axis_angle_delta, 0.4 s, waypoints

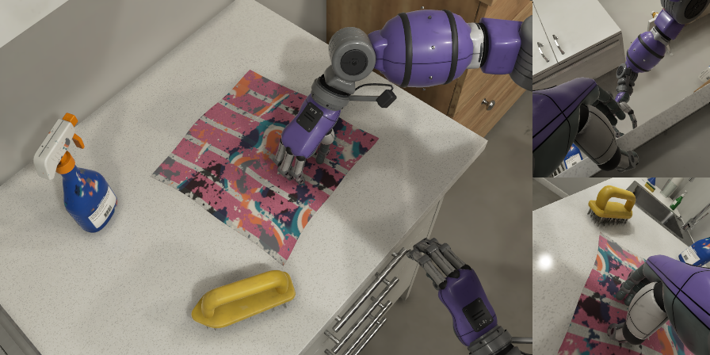R 441 -450 15, 2 1 -100, 77 64 2, 37, tips 14 22 124, 21 74 126, 4 73 125, -12 74 122. L 262 -265 -1, 44 -77 -47, -23 41 -88, 50, tips 15 -15 124, 21 -79 125, 4 -79 125, -12 -80 122. Camera 455 91 883, 6 -52 -85, -100 3 -9

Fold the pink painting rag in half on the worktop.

right position: -2.9 1.0 -0.5; rotation: -0.30 0.95 0.01 0.8; gripper: 3.9; thumb: 0.1 -0.3 0.0; index: 0.0 -0.2 -0.1; middle: 0.0 0.0 0.0; ring: 0.0 0.0 0.0
left position: 0.0 0.0 0.0; gripper: 5.0; thumb: -0.1 0.0 0.0; index: 0.0 0.0 0.0; ring: 0.0 0.0 0.0
